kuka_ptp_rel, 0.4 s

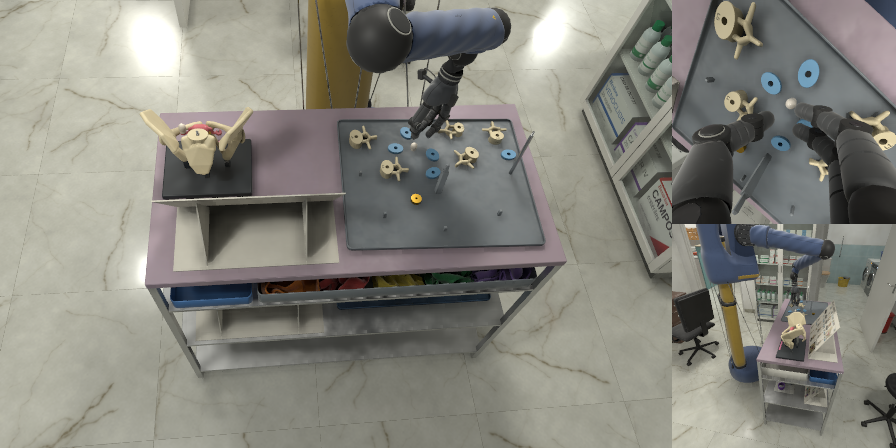R joints 83 41 -119 128 -84 -25 92, 482 -290 960, -1 -28 -96, 2 96 -28, 25, tips 0 -24 176, 15 23 178, -15 23 178. Torso joints 937. Base. Camera 1033 -1203 2159, -34 38 -86, 66 75 6

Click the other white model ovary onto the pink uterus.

PTP_REL {A1 0.74, A2 -2.31, A3 -1.93, A4 -0.50, A5 0.85, A6 0.66, A7 3.71}
GRIP(24.6)
